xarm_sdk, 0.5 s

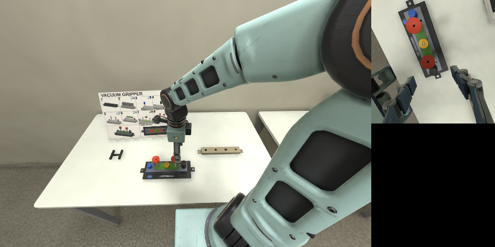R 317 155 184, 0 0 -100, 100 -9 0, 75. Base. Camera 1 133 675, 70 -2 -71, -2 -100 0
arm.set_servo_cartesian([317.3, 155.0, 183.5, -180.0, 0.0, 84.9])
arm.set_gripper_position(464)
base.move(0.0, 0.0, 0.0)

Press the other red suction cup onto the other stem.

arm.set_servo_cartesian([340.2, 96.8, 204.2, -180.0, 0.1, 84.9])
arm.set_gripper_position(804)
base.move(0.0, 0.1, 0.0)
